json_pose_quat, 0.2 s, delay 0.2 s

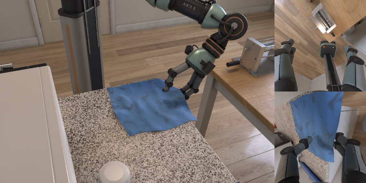R 456 -360 24, -46 -46 -76, 54 53 -65, 39, tips 0 -29 145, 12 28 147, -12 28 147. L 657 237 291, 0 0 -100, 0 -100 0, 126, tips 0 75 145, 12 -74 147, -12 -74 147. Camera 580 -924 474, -31 72 -63, 91 41 2
{"right": {"position": [0.456, -0.360, 0.024], "rotation": [0.133, -0.361, -0.865, 0.323], "gripper": 0.039, "thumb": [0.000, -0.029, 0.145], "index": [0.012, 0.028, 0.147], "middle": [-0.012, 0.028, 0.147]}, "left": {"position": [0.657, 0.237, 0.291], "rotation": [0.001, -1.000, 0.000, 0.001], "gripper": 0.126, "thumb": [0.000, 0.075, 0.145], "index": [0.012, -0.074, 0.147], "middle": [-0.012, -0.074, 0.147]}}

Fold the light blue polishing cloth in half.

{"right": {"position": [0.458, -0.358, 0.022], "gripper": 0.029, "thumb": [0.000, -0.024, 0.145], "index": [0.012, 0.023, 0.147], "middle": [-0.012, 0.023, 0.147]}}
